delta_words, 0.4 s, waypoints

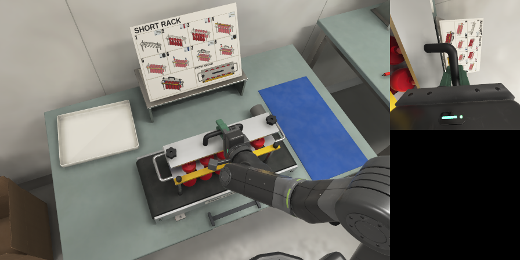R 91 770 460, -34 31 89, -11 -95 30, 16. Base. Camera 1082, 1 87 50, 100 -1 0

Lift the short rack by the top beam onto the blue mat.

R up 26 near 2 tipaway 0 close 16 B500500500
